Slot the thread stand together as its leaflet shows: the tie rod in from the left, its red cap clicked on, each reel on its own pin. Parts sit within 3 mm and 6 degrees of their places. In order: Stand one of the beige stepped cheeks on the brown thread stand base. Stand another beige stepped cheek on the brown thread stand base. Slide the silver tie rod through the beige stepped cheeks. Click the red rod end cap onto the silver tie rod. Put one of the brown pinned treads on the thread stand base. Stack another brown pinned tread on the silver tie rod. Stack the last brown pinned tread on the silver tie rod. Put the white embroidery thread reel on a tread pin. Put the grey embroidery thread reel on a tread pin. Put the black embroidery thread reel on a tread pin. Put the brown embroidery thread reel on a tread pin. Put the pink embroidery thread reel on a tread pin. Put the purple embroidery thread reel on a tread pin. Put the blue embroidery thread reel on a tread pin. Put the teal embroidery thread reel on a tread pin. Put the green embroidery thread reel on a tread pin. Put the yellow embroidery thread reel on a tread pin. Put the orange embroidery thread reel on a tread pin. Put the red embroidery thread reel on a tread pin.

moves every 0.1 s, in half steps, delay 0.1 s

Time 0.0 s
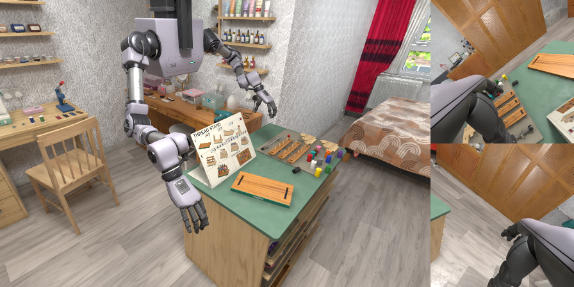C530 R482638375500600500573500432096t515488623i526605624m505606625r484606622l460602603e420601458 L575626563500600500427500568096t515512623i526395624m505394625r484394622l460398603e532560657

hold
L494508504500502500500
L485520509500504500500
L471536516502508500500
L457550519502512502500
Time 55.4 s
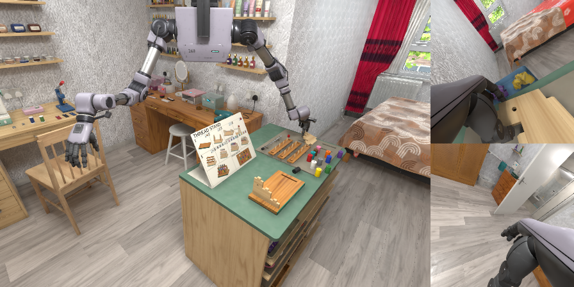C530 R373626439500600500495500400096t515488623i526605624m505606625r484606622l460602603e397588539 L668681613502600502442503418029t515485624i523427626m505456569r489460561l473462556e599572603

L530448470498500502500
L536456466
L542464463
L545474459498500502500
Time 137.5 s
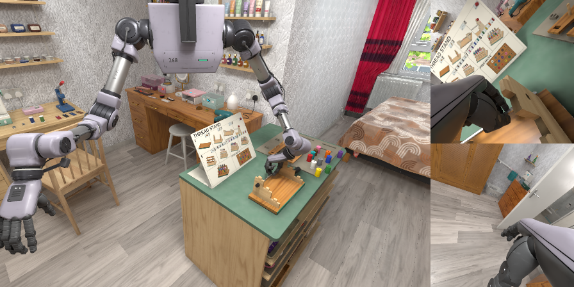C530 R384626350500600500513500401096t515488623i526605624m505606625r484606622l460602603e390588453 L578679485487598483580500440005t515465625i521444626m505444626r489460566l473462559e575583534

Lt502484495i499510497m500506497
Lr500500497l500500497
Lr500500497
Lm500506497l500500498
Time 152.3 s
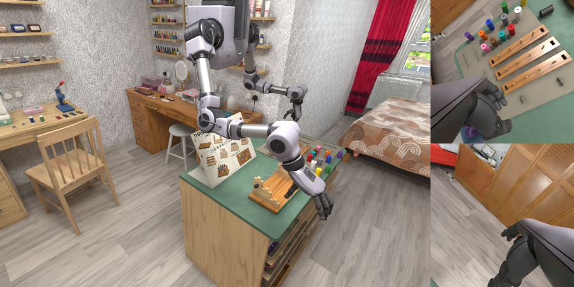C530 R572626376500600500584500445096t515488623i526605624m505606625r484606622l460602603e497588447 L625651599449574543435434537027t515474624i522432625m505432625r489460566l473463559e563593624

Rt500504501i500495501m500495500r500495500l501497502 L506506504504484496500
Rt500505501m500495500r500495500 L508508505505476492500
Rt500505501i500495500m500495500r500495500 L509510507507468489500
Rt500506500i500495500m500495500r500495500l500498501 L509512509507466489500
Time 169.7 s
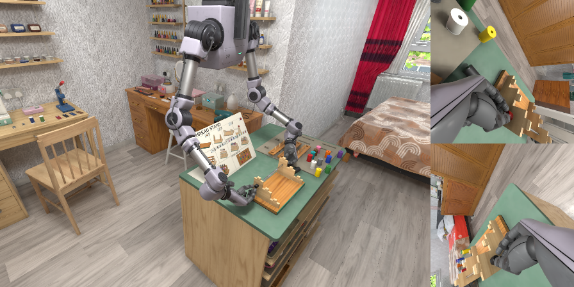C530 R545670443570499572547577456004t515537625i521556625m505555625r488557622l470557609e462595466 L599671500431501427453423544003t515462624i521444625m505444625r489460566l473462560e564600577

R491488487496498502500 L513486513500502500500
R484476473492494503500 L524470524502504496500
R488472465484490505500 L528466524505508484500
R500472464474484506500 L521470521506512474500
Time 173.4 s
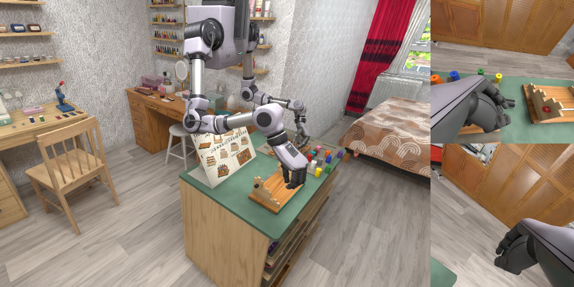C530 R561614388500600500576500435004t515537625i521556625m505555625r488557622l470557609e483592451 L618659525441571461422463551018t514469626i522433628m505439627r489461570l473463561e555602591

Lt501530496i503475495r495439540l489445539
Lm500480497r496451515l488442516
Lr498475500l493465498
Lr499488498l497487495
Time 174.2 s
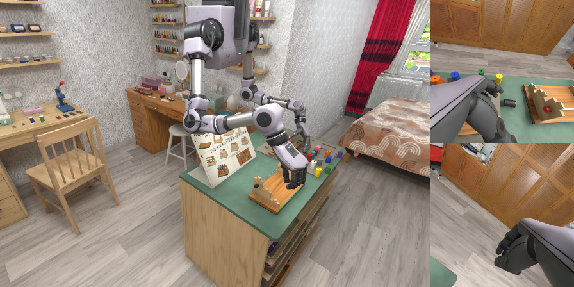C530 R561614388500600500576500435004t515537625i521556625m505555625r488557622l470557609e483592451 L619659526442572462422464551096t515512623i526394624m505394625r484394622l461402605e555602592

L524516534512510473500t500499500i500505501m500502500r500502500l501503501
L526518536514512471500t500496501i499508501m500505500r500505500l501503502
L526518534514512471500t500495501i499508501m500507500r501506500l501504502
L524518536514512469500t500492501i499508500m500508500r501507500l501505502
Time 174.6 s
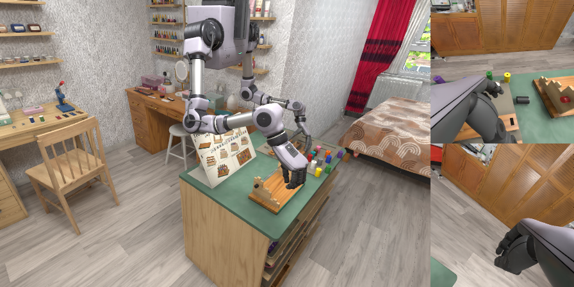C530 R561614388500600500576500435004t515537625i521556625m505555625r488557622l470557609e483592451 L624663533454585473420474554096t515510624i525400625m505396625r484396622l461403606e555602594

L524518534512512469500t500491500i499509500m500509500r501509500l501507503
L524518532514512471500t499490500i499510500m500510500r501510500l502508503
L522518533514512471500t499490500i499510500m500511500r501510500l502508502
L518518529514512471500t500489500i500504500m500511500r501510500l501506501
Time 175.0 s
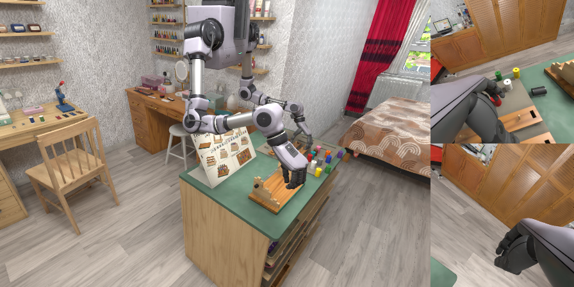C530 R561614388500600500576500435004t515537625i521556625m505555625r488557622l470557609e483592451 L631667542472595485421486560075t515499624i524411626m505407625r485407622l463410609e553602596

L516518527514512471500t500495500i500504500m500505500r500505500l501504500
L513518519512512471500t500496500i500503500m500505500r500505500l501503499
L509522513510512475500t500499500i500501500m500501500
L505532508509508485500t500491500i500504500m500503500r500503500
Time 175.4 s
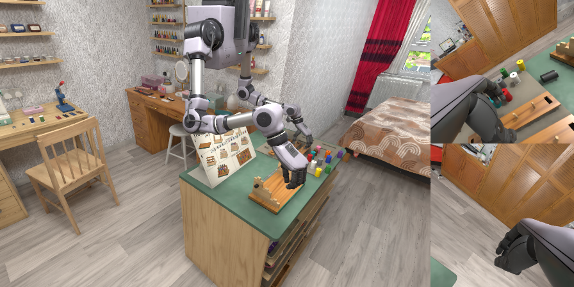C530 R561614388500600500576500435004t515537625i521556625m505555625r488557622l470557609e483592451 L635671548493600496425497566058t515490624i524418626m505417625r486416622l465418610e550602597

L502536504504502494500t500499500i500501500m500501500r500501500
L502524502t500498500i500502500
Lt500502500i500499500
hold
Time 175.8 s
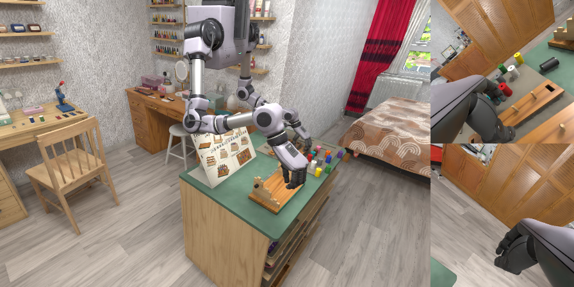C530 R561614388500600500576500435004t515537625i521556625m505555625r488557622l470557609e483592451 L636678549500600500427500569052t515486624i523420626m505419625r486419622l465419609e549603595

hold
L500520498
L502538498500498500500
L502542498
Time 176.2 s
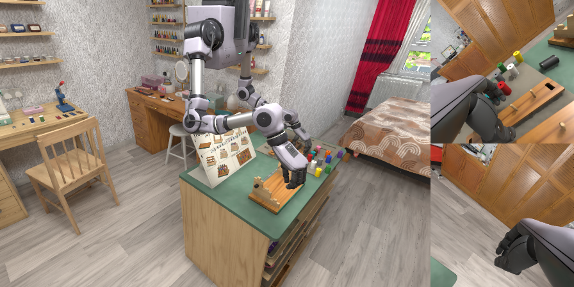C530 R561614388500600500576500435004t515537625i521556625m505555625r488557622l470557609e483592451 L636681549500600500427500568053t515487624i524419626m505419625r486419622l465419609e550603594

L502534500
L500520500
hold
hold
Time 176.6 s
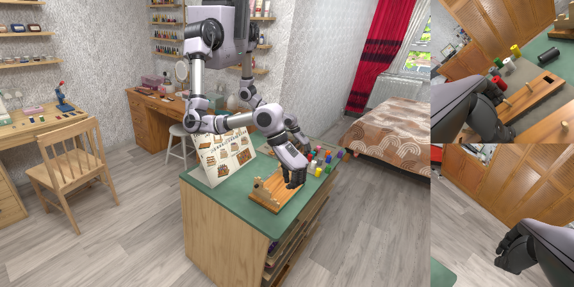C530 R561614388500600500576500435004t515537625i521556625m505555625r488557622l470557609e483592451 L637687549500600500427500568053t515487624i524419626m505419625r486419622l465419609e553603592

Lt500498500i500502500m500502500r500502500l501503500
Lt500495500i500505500m500505500r500505500l501506500
Lt500492500i499508500m500508500r501508500l501506500
Lt500495500i500505500m500505500r500505500l501506500
Lt500496500i499506500m500505500r500505500l501505500
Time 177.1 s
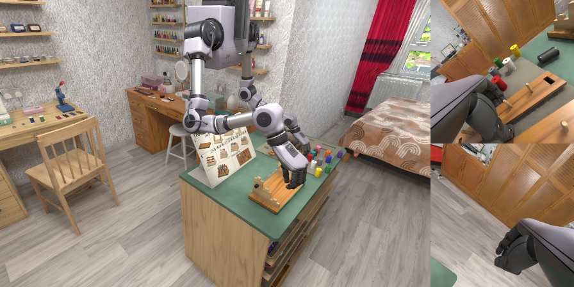C530 R561614388500600500576500435004t515537625i521556625m505555625r488557622l470557609e483592451 L637687549500600500427500568041t515481625i523426626m505425625r487425622l466425609e552603592

Li500502500m500501500r501506500l501505500
Lt501489498i500506499m500502499
Lt502480496i499509498m500503499r500503499
Lt502477494i499510497m500505498r500504499
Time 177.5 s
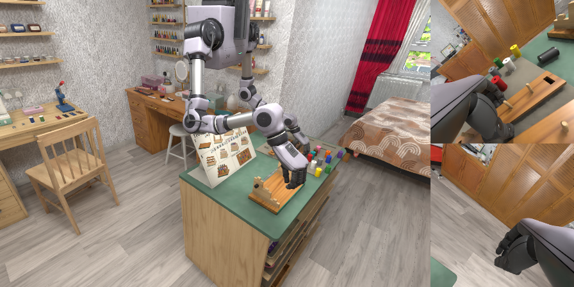C530 R561614388500600500576500435004t515537625i521556625m505555625r488557622l470557609e483592451 L637687549500600500427500568038t515481625i523428626m505427625r487428622l467430609e552603592

L500488500t501477494i499512497m500507498l500501500
L500474500i499513497r500503499l501502500
L502458502m500507499r500504499
L502446502
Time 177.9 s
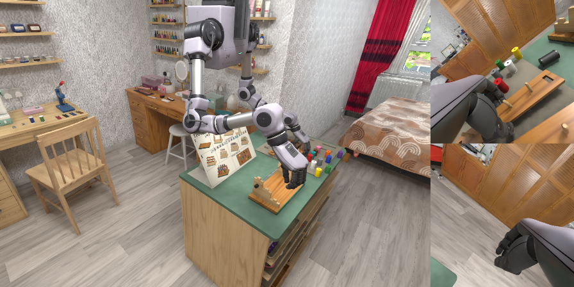C530 R561614388500600500576500435004t515537625i521556625m505555625r488557622l470557609e483592451 L637683549500600500427500568036t515479624i523427625m505427625r487428622l468432609e551603593

L502446500
L500458500
L500476500
hold
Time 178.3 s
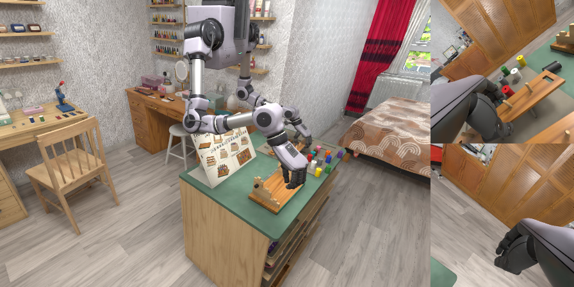C530 R561614388500600500576500435004t515537625i521556625m505555625r488557622l470557609e483592451 L637673549500600500427500568036t515479624i523428625m505428625r487428622l468433609e549603596

hold
hold
L514482503500496502500
L530462506500490502500
L551442511502484502500
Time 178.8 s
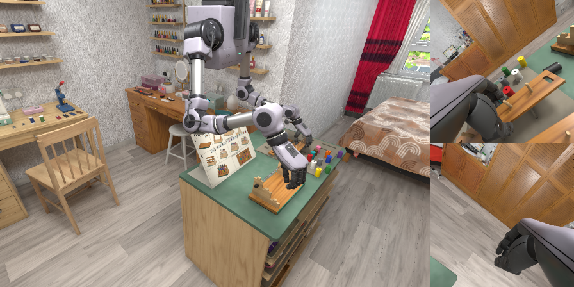C530 R561614388500600500576500435004t515537625i521556625m505555625r488557622l470557609e483592451 L638671549499600500426499567036t515479624i523428625m505428625r487428622l468433609e549603597

L561430514502480504500
L571426517502478504500
L571432517500478504500
L555450512500482504500
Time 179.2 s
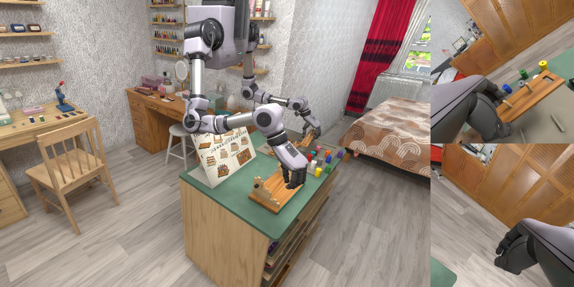C530 R561614388500600500576500435004t515537625i521556625m505555625r488557622l470557609e483592451 L650657552497600501417497556036t515479624i523428625m505428625r487428622l468433609e559601598

L541464509500488502500
L520484503
L506494502
hold
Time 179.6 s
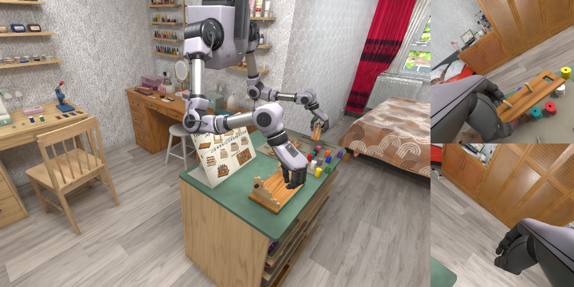C530 R562614388500600500576500435004t515537625i521556625m505555625r488557622l470557609e483592451 L659649554495600500412495548036t515479624i523428625m505428625r487428622l468433609e567600598

L500500500
hold
hold
B497497495
B490488482
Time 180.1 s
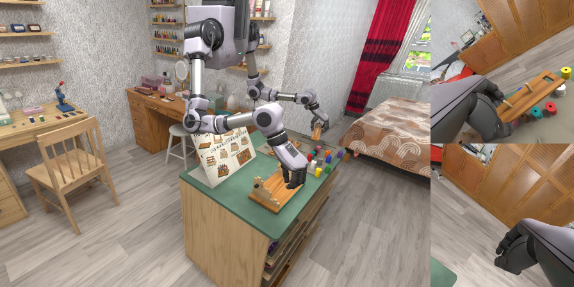C530 R561614388500600500576500435004t515537625i521556625m505555625r488557622l470557609e483592451 L659649554495600500412495548036t515479624i523428625m505428625r487428622l468433609e567600598

B480477464
B472469450
B467464441
B466464441
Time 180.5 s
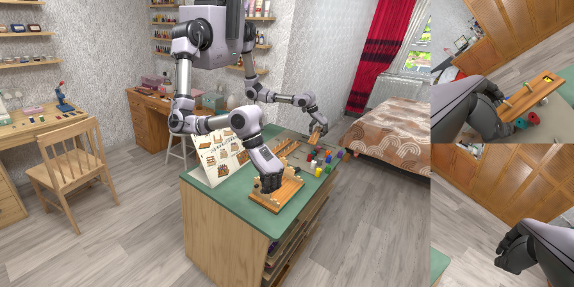C530 R535614381500600500569500428004t515537625i521556625m505555625r488557622l470557609e463592451 L649649536495600501417496556036t515479624i523428625m505428625r487428622l468433609e560600589

B470468448
B478476461
B489488480
B496493489
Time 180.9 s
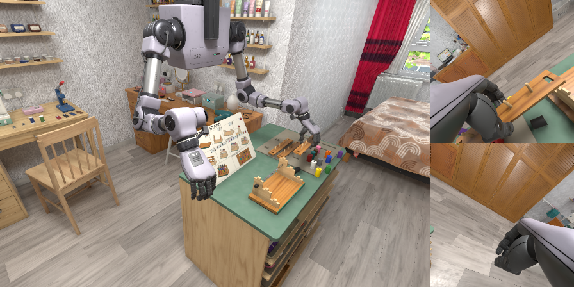C530 R490614374500600500557500418004t515537625i521556625m505555625r488557622l470557609e430592455 L626649510495600502427495569036t515479624i523428625m505428625r487428622l468433609e548600576

B494486481
B487472463
B480461448
L496502498500498500500 B476455440
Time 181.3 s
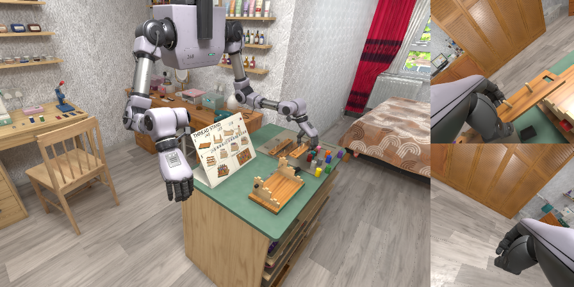C530 R473614372500600500551500414004t515537625i521556625m505555625r488557622l470557609e417592456 L618649499495600502432495573036t515479624i523428625m505428625r487428622l468433609e543600569

B476455441
B480462449
L502498502 B486474465
B493487483
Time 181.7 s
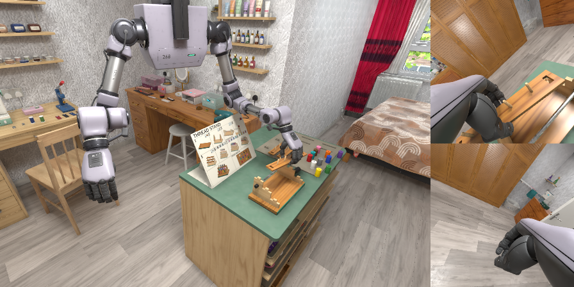C530 R422614370500600500536500407004t515537625i521556625m505555625r488557622l470557609e383592463 L586649470496600503445495583036t515479624i523428625m505428625r487428622l468433609e526600553

hold
hold
hold
hold
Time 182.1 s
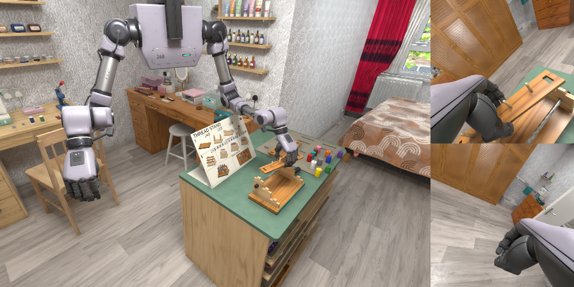C530 R414614371500600500533500406004t515537625i521556625m505555625r488557622l470557609e377592465 L582649466496600503447495585036t515479624i523428625m505428625r487428622l468433609e523600551

hold
L509516487500494498500
L520534473500486498500
L531552456500480496500
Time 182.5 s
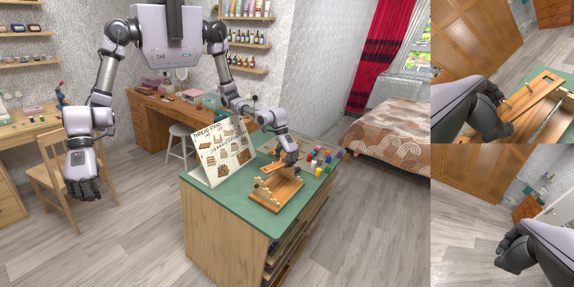C530 R414614371500600500533500406004t515537625i521556625m505555625r488557622l470557609e377592465 L583650465496600503446496584036t515479624i523428625m505428625r487428622l468433609e522600549

L539564447500476494500
L531566452497476492500
L522562464498480494500
L507558486500488496500
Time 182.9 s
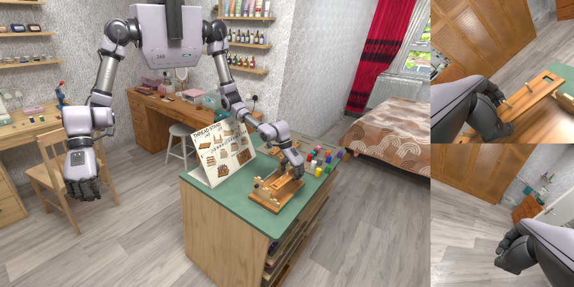C530 R414614371500600500533500406004t515537625i521556625m505555625r488557622l470557609e377592465 L590663455499600502433498574036t515479624i523428625m505428625r487428622l468433609e523598533

L498546498
L494528504
hold
Lt500479495i499512498m500507498
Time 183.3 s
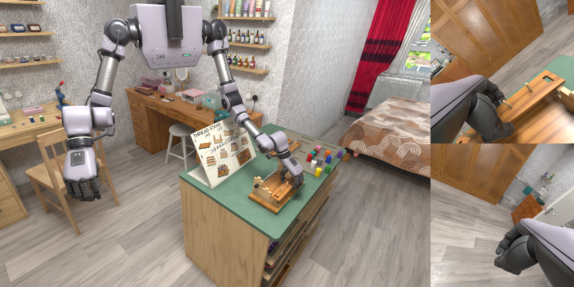C530 R414614371500600500533500406004t515537625i521556625m505555625r488557622l470557609e377592465 L590673454500600502429499570036t515479624i523428625m505428625r487428622l468433609e523596527

hold
hold
hold
Lt501481496i500510498m500506498
L502500500r500503499
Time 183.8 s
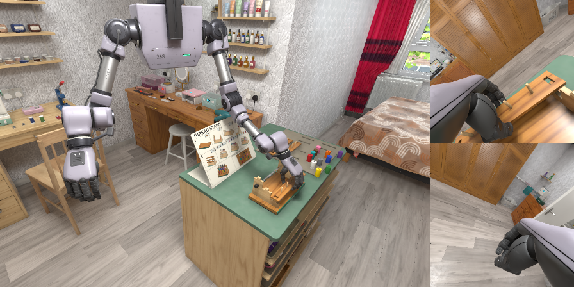C530 R414614371500600500533500406004t515537625i521556625m505555625r488557622l470557609e377592465 L590673454501600501429500570037t514479624i523428626m505428625r487428622l468433609e523596527

Lt502482496
Li500509498
hold
hold
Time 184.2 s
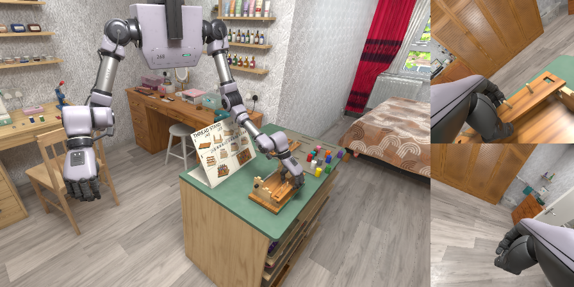C530 R414614371500600500533500406004t515537625i521556625m505555625r488557622l470557609e377592465 L590673454501600501429499570037t515480624i523428626m505428625r487428622l468433609e523596527

L496508504498500500500
L494516506496500502500t501481496i500510498
L494522504
L500518500
hold
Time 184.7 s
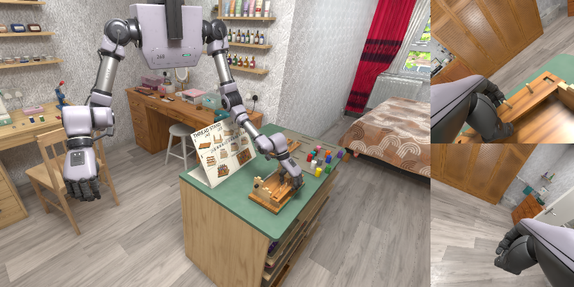C530 R414614371500600500533500406004t515537625i521556625m505555625r488557622l470557609e377592465 L590676455500600500429500570037t515480624i523428626m505428625r487428622l468433609e523596527

L500502500
hold
hold
L500508500
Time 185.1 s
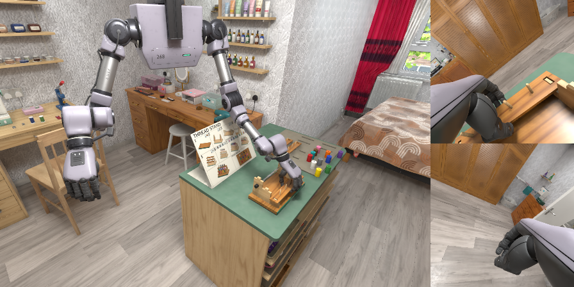C530 R414614371500600500533500406004t515537625i521556625m505555625r488557622l470557609e377592465 L590677455500600500429500570037t515480624i523428626m505428625r487428622l468433609e523596527

L500514500
L500510500
L500504500t501486497i500507499m500504499r500502500
Lt500495500i500502500m500501500r500501500
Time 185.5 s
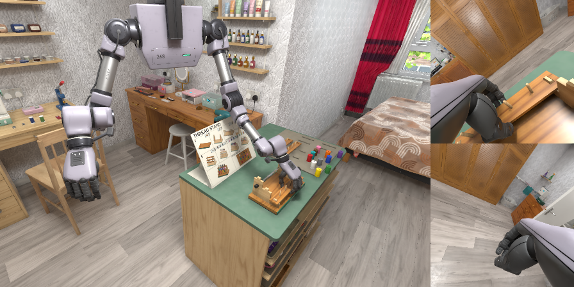C530 R414614371500600500533500406004t515537625i521556625m505555625r488557622l470557609e377592465 L590679454500600500429500570037t515480624i523428626m505428625r487428622l468433609e524595525

Lt500501500i500499500m500499500r500499500
Ll500499500
Li500499500m500499500r500499500l500498500
Lt500501500i500499500m500499500r500499500
Lt500503500i500497500m500497500r500497500l499496500
Lt500506500i501493500m500494500r499494500l498492500
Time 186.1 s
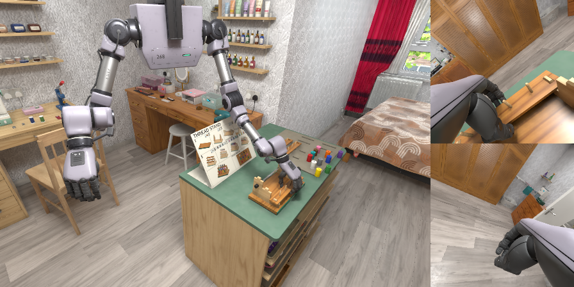C530 R414614371500600500533500406004t515537625i521556625m505555625r488557622l470557609e377592465 L590679455500600500429500570042t514482625i523426626m505426625r487426622l467431609e524595525

Lt500504500i500495500l498491500
Ll498493500
hold
Lt501499500
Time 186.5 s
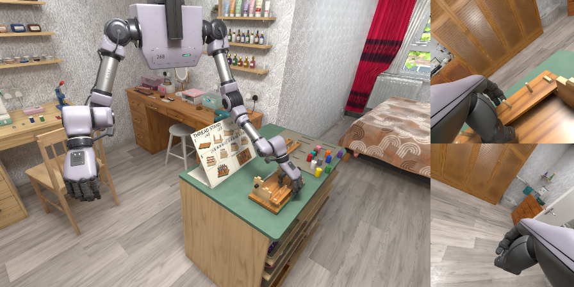C530 R414614371500600500533500406004t515537625i521556625m505555625r488557622l470557609e377592465 L590679455500600500429500570051t514487625i523420626m505420625r486421622l465421609e524595525

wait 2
L500472500
L502446502
L507434516500498500500
L514432531
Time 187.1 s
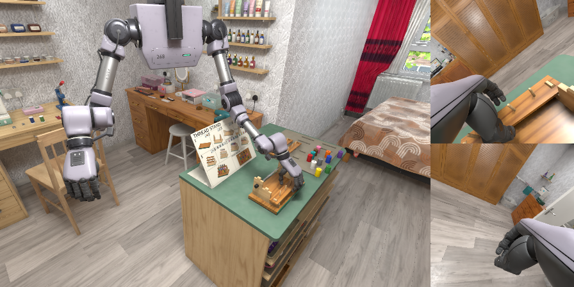C530 R414614371500600500533500406004t515537625i521556625m505555625r488557622l470557609e377592465 L590673455500600500429500570050t515486625i523420626m505420625r486421622l465420609e523596529

L526438558
L537448580500498498500
L542454593
L542462593
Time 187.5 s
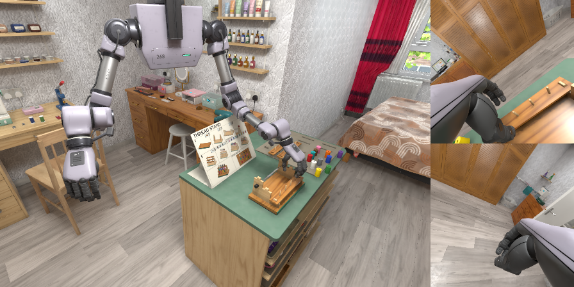C530 R414614371500600500533500406004t515537625i521556625m505555625r488557622l470557609e377592465 L595660466501600499428501569050t515486625i523420626m505420625r486421622l465420609e525599545

L542468595502500500500
L538476596
L529484578502498500500
L522490553
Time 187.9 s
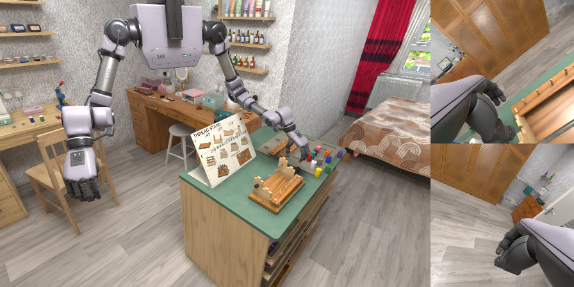C530 R414614371500600500533500406004t515537625i521556625m505555625r488557622l470557609e377592465 L604652487501600500428501569050t515486625i523420626m505420625r486421622l465420609e534594567

L512496527
hold
hold
hold
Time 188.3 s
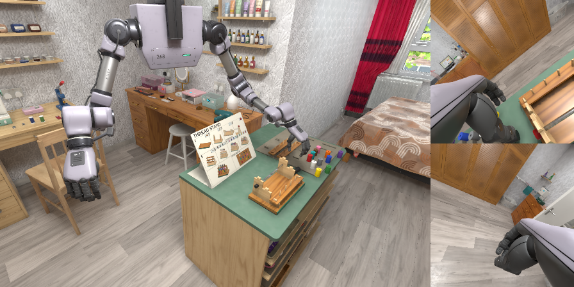C530 R414614371500600500533500406004t515537625i521556625m505555625r488557622l470557609e377592465 L607651495502600500427501568050t515486625i523420626m505420625r486421622l465420609e538591574

B499501500
B495507500
B486518500
B476530500
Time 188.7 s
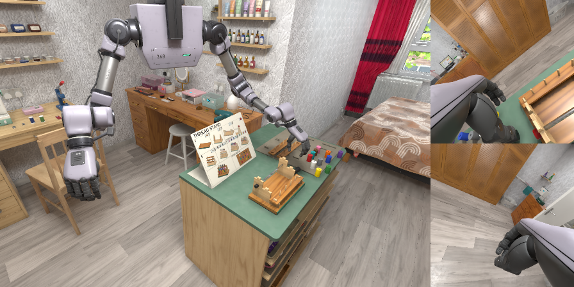C530 R414613372500600500533500406004t515537625i521556625m505555625r488557622l470557609e378592466 L607651495501600500427501568050t515486625i523420626m505420625r486421622l465420609e538591575

B470538500
L500500502 B466543500
B465544500
B468540500
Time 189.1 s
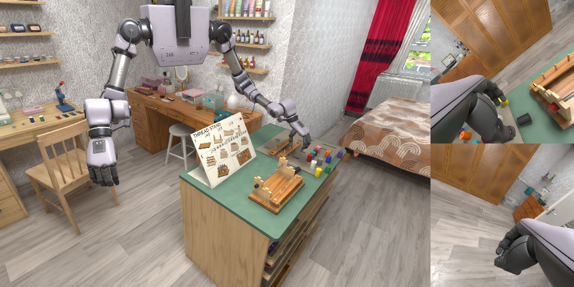C530 R423614390500600500533500406004t515537625i521556625m505555625r488557622l470557609e386592484 L616651513502600501427501568050t515486625i523420626m505420625r486421622l465420609e546591592

B474532500
B483520500
B493508499
hold
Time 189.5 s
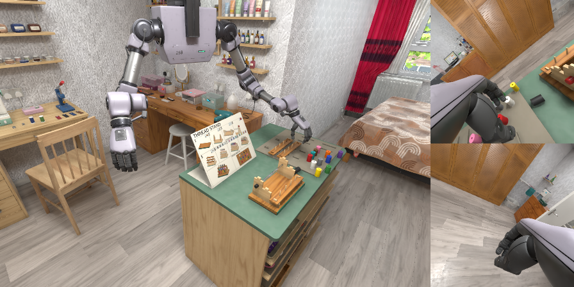C530 R430614407500600500533500406004t515537625i521556625m505555625r488557622l470557609e393592501 L623651531502600501427501568050t515486625i523420626m505420625r486421622l465420609e554591609

hold
hold
hold
hold
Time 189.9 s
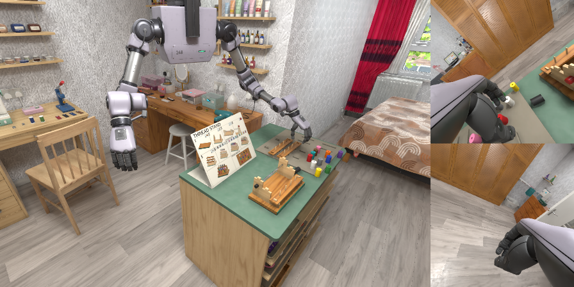C530 R430614407500600500533500406004t515537625i521556625m505555625r488557622l470557609e393592501 L623651530501600501427501568050t515486625i523420626m505420625r486421622l465420609e554591609

L503512518
L507528538
L508544562500500502500
L509552576t500501500i500499500r500499500l500499500
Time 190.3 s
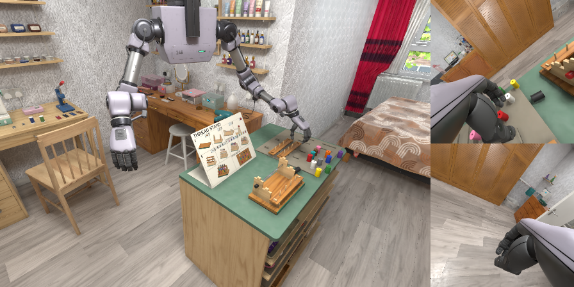C530 R430614407500600500533500406004t515537625i521556625m505555625r488557622l470557609e393592501 L624654534501600501427500568050t515486625i523420626m505420625r486421622l465420609e554590612

L510556584
L508556584r500499500l500499500
L505554576
L504550562
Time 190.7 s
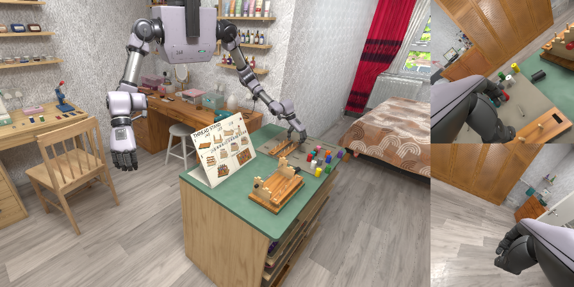C530 R430614407500600500533500406004t515537625i521556625m505555625r488557622l470557609e393592501 L626666551500600501427500569051t515486625i524419626m505420625r486420622l465420609e554586620

L502548534498500500500m500499500
L499546512
L498528498
hold
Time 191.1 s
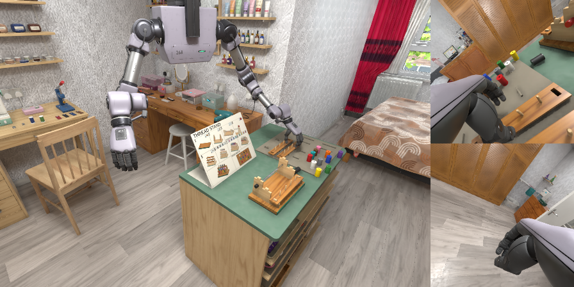C530 R430614407500600500533500406004t515537625i521556625m505555625r488557622l470557609e393592501 L626677559500600500427500569052t515486625i524419626m505419625r486420622l465419609e553588619

hold
hold
hold
hold
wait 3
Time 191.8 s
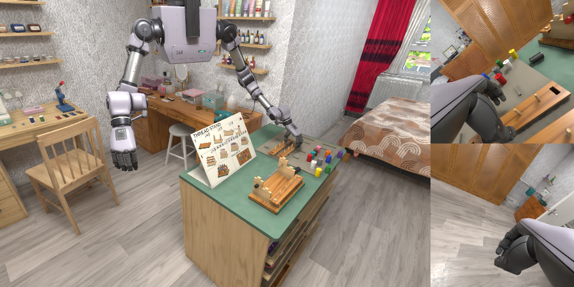C530 R430614407500600500533500406004t515537625i521556625m505555625r488557622l470557609e393592501 L626678559500600500427500569052t515486625i524419626m505419625r486420622l465419609e552588618

L498518500
L496538502500502502500
L494542500
L498534500
